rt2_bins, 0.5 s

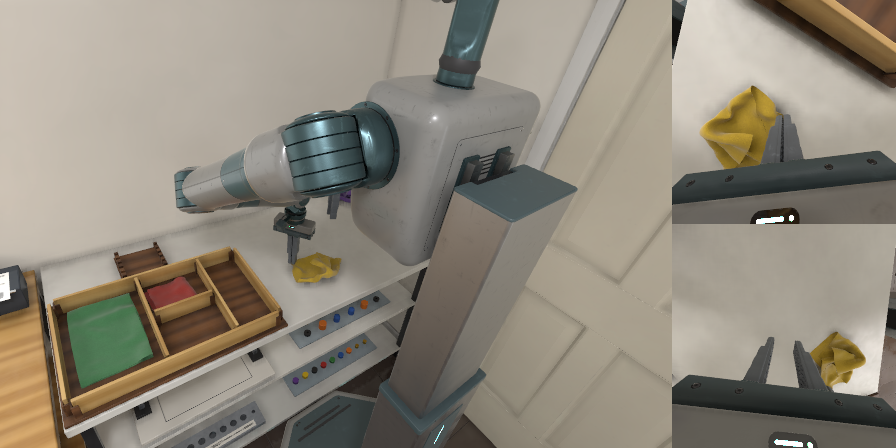R 586 -236 94, -15 12 -98, -90 39 18, 35. L 491 -5 28, -1 -1 -100, 81 59 -1, 1. Base. Camera -319 550 855, 62 -56 -56, -60 -79 12

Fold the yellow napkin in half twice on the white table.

0 103 163 117 116 113 132 185 130 148 134 128 128 134 254 128 128 128
